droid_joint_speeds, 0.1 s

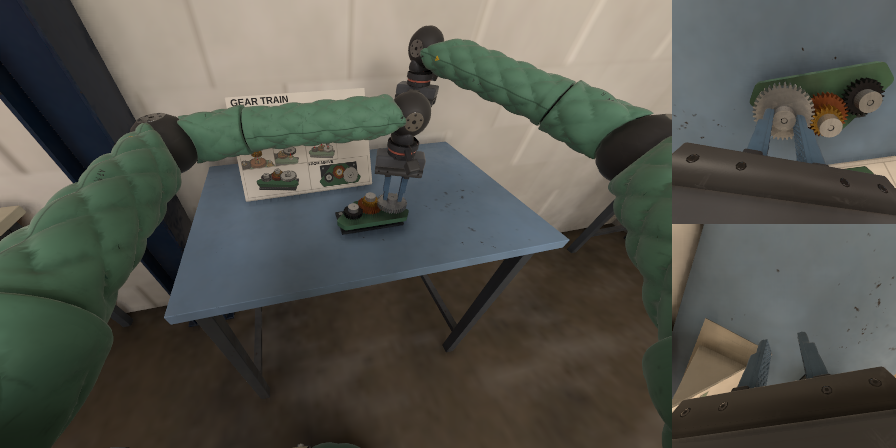R joints 92 33 -80 76 -91 101 71, 941 -201 172, 0 0 -100, -47 -88 0, 35. L joints 90 17 -85 102 90 -95 -103, 688 -129 88, 0 1 -100, 14 99 1, 26. Torso joints 576. Camera 149 1 480, 73 3 -68, 4 -100 0

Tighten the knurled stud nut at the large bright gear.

[0.00, 0.00, 0.00, 0.00, 0.00, 0.00, 0.00, 0.68, 0.00, 0.00, 0.00, 0.00, 0.00, 0.00, 0.00, 1.00, 0.000]
